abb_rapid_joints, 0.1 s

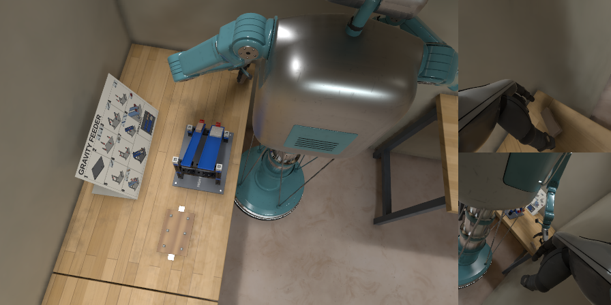R joints 34 50 -47 124 83 -74 -42, 303 -141 313, 0 0 -100, -14 99 0, 21, tips 15 22 125, 15 73 125, 6 43 74. L joints 5 48 -54 96 4 -31 47, 328 244 61, 0 1 -100, -94 34 0, 56, tips 15 1 124, 15 -96 125, 6 -43 74. Torso joints 489. Base. Camera -559 245 1282, 36 1 -93, 14 -99 5
T_ROB_R: MoveAbsJ [34.1,49.9,-46.7,123.5,83.1,-74.4,-42.3], vmax, fine, tool0;
T_ROB_R: g_MoveTo 21.4;
T_ROB_R: Set_thumb [15.4,21.5,124.5];
T_ROB_R: Set_index [15.0,72.7,125.2];
T_ROB_R: Set_middle [6.4,43.2,73.7];
T_ROB_L: MoveAbsJ [5.1,47.6,-53.7,96.5,3.6,-31.0,46.7], vmax, fine, tool0;
T_ROB_L: g_MoveTo 55.5;
T_ROB_L: Set_thumb [15.1,1.0,124.4];
T_ROB_L: Set_index [15.2,-95.5,125.4];
T_ROB_L: Set_middle [6.4,-43.5,74.3];
Set_torso [488.6];
Set_base [0.0,0.0,0.0];

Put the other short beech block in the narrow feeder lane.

T_ROB_R: g_MoveTo 21.9;
T_ROB_R: Set_thumb [15.5,21.6,124.6];
T_ROB_R: Set_index [15.1,73.2,125.4];
T_ROB_R: Set_middle [6.4,43.3,73.9];
T_ROB_L: g_MoveTo 69.2;
T_ROB_L: Set_thumb [15.1,11.7,122.9];
T_ROB_L: Set_index [15.2,-105.4,123.9];
T_ROB_L: Set_middle [6.4,-43.5,74.4];
Set_base [0.2,0.0,0.0];
